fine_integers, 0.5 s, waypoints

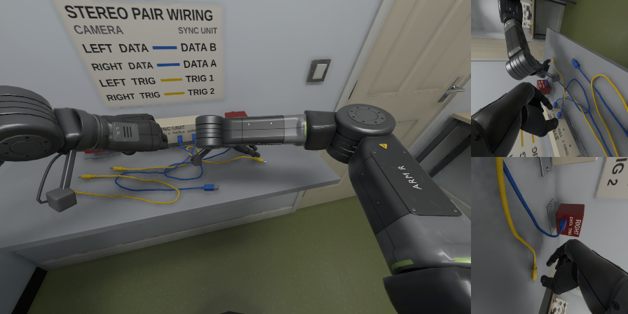R 542 -203 40, -13 -75 -64, 99 -13 -4, 11, tips 15 28 124, 15 65 125, 6 44 74, -10 40 66, -22 39 59. L 502 89 132, 71 0 -71, 0 100 1, 10, tips 15 -29 125, 15 -64 125, 6 -44 74, -10 -40 66, -21 -40 60. Base. Camera 129 -21 396, 73 -20 -65, -24 -97 3
54155,-20315,4022,18276,16317,-8894,1095,1463,2824,12445,1523,6483,12526,618,4354,7422,-976,4019,6621,-2158,3905,5949,50217,8862,13164,28,23556,62,986,1479,-2892,12460,1528,-6396,12527,646,-4359,7433,-984,-4004,6617,-2129,-3951,5957,0,0,0

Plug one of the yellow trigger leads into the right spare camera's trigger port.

53961,-20266,3822,20653,13463,-10089,1115,1467,2805,12447,1504,6527,12527,623,4348,7472,-979,4028,6653,-2139,3859,5916,50217,8862,13164,37,23557,69,979,1469,-2946,12424,1462,-6500,12548,653,-4350,7381,-990,-4006,6631,-2107,-3944,5910,-13,48,4
